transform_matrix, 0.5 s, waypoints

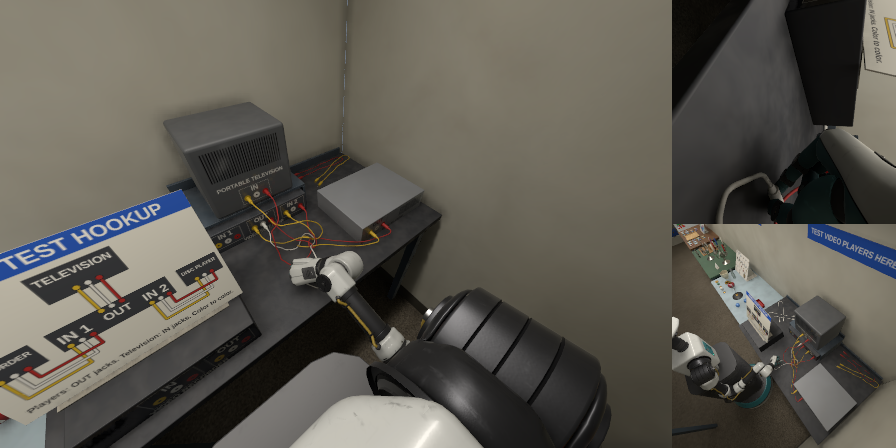R 446 -216 14, 65 -20 -73, 31 95 1, 0, tips 15 36 124, 16 57 126, 6 44 70, -10 40 62, -21 39 55. Base. Head -38 45. Camera 66 -53 668, 53 -43 -72, -62 -79 1
matrix: -0.693 0.307 0.652 0.446 0.230 0.952 -0.204 -0.216 -0.683 0.008 -0.730 0.014; gripper: 0.000; thumb: 0.015 0.036 0.124; index: 0.016 0.057 0.126; middle: 0.006 0.044 0.070; ring: -0.010 0.040 0.062; little: -0.021 0.039 0.055
base: 0.000 0.000 0.000
head: -0.667 0.790

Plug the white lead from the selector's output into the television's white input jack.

matrix: -0.711 0.245 0.659 0.448 0.180 0.970 -0.166 -0.219 -0.679 0.001 -0.734 0.060; thumb: 0.016 0.042 0.122; index: 0.017 0.050 0.123; middle: 0.006 0.044 0.065; ring: -0.010 0.041 0.057; little: -0.021 0.040 0.052
